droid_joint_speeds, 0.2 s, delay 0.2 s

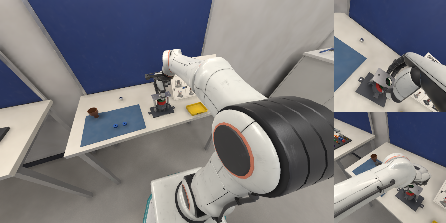R joints 1 -6 110 -6 46 -22, 599 30 150, 0 0 -100, 99 11 0, 48, tips 22 31 176, 34 101 178, 9 101 178, -14 61 80, -31 60 72. Torso joints 364. Camera 19 136 592, 68 -17 -72, -25 -97 0

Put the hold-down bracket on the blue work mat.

[0.00, -0.01, -0.08, -0.04, 0.11, -0.02, 0.75, 0.000, 0.000, 0.000, 0.000, 0.000, 0.000, 0.000, 0.000, 0.000, 0.000, 0.000, 0.000, 0.000, 0.000, 0.000, 0.000]
